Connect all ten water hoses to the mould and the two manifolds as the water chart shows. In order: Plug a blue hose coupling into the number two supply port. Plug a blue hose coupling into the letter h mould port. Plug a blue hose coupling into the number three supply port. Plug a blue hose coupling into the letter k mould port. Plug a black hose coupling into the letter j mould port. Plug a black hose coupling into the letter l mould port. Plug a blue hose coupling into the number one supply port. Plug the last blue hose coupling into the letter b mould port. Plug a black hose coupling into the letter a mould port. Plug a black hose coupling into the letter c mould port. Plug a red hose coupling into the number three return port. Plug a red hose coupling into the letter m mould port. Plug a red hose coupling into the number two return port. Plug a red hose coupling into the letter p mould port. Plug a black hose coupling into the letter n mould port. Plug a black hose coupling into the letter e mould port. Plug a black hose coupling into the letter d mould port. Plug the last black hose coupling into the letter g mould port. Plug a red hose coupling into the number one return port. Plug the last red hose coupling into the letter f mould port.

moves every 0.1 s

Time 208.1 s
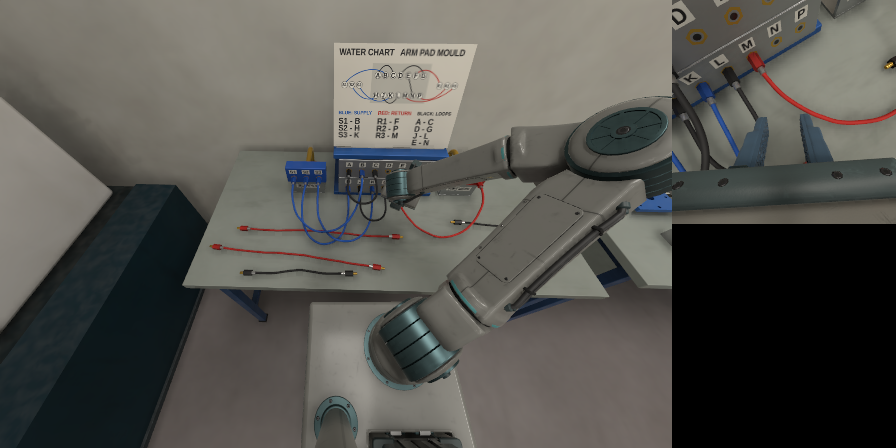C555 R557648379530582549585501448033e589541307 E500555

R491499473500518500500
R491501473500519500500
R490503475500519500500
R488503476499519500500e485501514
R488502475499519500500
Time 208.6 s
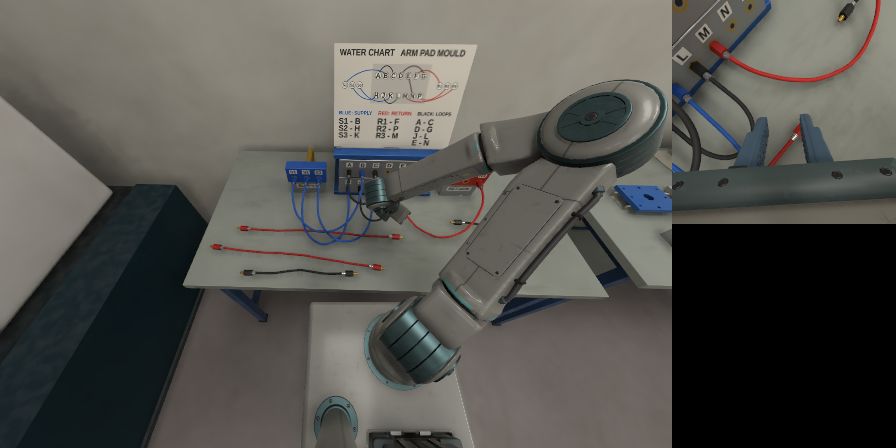C555 R551649366544582537563501422033e581539313 E500555

R488502476500518500500
R488502476500518499500e485502516
R488504476499519500500
R487505476499519500500
R486506476500519500500
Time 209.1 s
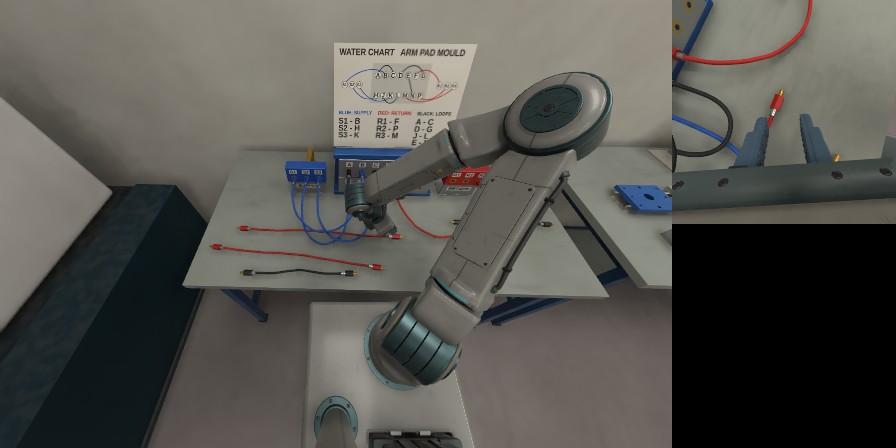C555 R545651353554582520534501406033e573540321 E500555

R485506475500518500500e487508518
R486507474500519500500
R487510473500519500500
R486515473499518500500
R486520474499518501500
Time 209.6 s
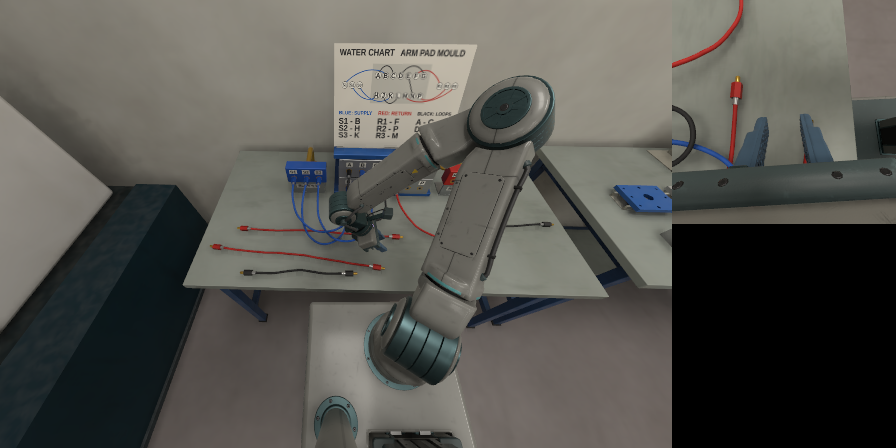C555 R537656339558582501501501400033e566545330 E500555

R488525478500516501500e490524525
R490528481500512500500
R492524486500508500500
R494517491500506500500
R497509495
